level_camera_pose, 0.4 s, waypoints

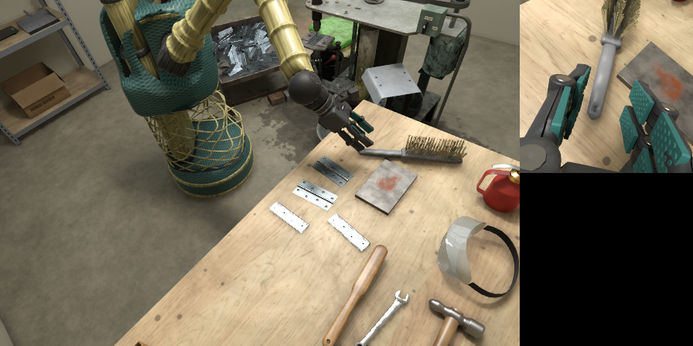R 207 694 668, 69 71 -15, -22 1 -97, 44. Camera 1673, -10 77 63, 99 13 0
R552673417569571485478501403044

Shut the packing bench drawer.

R557676416569571485478501402044
